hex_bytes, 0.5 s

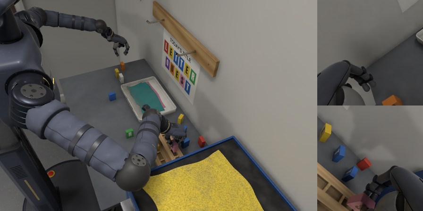R 107 891 640, 9 98 -15, 89 -1 45, 13, tips 15 32 124, 23 60 125, 6 60 125, -10 41 56, -22 42 51. L -193 891 1300, 0 100 0, -89 0 -45, 32, tips 15 -23 124, 24 -71 125, 6 -71 126, -10 -40 66, -21 -39 59. Base. Camera 1011, 3 72 70, 100 -4 0

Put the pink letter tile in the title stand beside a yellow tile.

93159097F7FA7FE834FFF800800800800800800800800800800800800800800800800800800800800800AB4800800800800800800800800800800800800800800800800800800
